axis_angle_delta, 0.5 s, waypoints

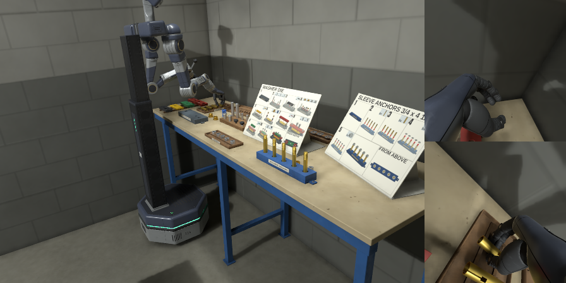R 501 37 25, 0 -12 -99, 100 1 0, 14, tips 15 32 124, 23 62 125, 6 61 125, -10 40 59, -21 39 54. L 470 300 172, 71 3 -70, 5 -100 1, 26, tips 15 -26 124, 24 -67 125, 6 -67 125, -10 -40 66, -21 -39 59. Base. Camera -629 -1959 595, 43 83 -35, 87 -49 -8

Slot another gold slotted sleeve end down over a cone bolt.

right position: 0.0 0.0 1.4; gripper: 0.0; thumb: 0.1 1.0 -0.3; index: -0.1 -0.4 -0.1; middle: -0.1 -0.6 -0.3; ring: 0.0 0.1 -0.3; little: 0.0 0.1 -0.2
left gripper: 2.6; thumb: 0.0 0.0 0.0; index: 0.0 0.0 -0.1; middle: 0.0 0.0 -0.1; ring: -0.1 0.0 0.0; little: 0.0 0.0 0.0
base: 0.0 0.0 0.0
